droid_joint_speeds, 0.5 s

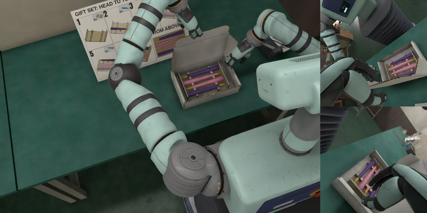R joints 43 38 -27 108 109 -105 -6, 440 -110 115, 5 -4 -100, -3 100 -4, 24, tips 12 21 104, 17 58 105, 4 58 105. L joints 86 35 -47 71 149 -124 -57, 530 54 274, 32 -16 -93, 85 49 21, 35, tips 13 -15 104, 18 -63 105, 4 -63 105. Torso joints 250. Base. Camera -75 312 1065, 42 -9 -90, -32 -95 -5

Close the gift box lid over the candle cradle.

[-0.15, -0.04, 0.02, -0.05, -0.06, 0.10, -0.11, 0.70, 0.000, 0.000, 0.000, 0.000, 0.000, 0.000, 0.000, 0.000, 0.000, 0.26, -0.37, -0.17, -0.40, 0.17, -0.50, -0.45, 0.56, 0.000, 0.000, 0.000, 0.000, 0.000, 0.000, 0.000, 0.000, 0.000, 0.000, 0.000, 0.000, 0.000]
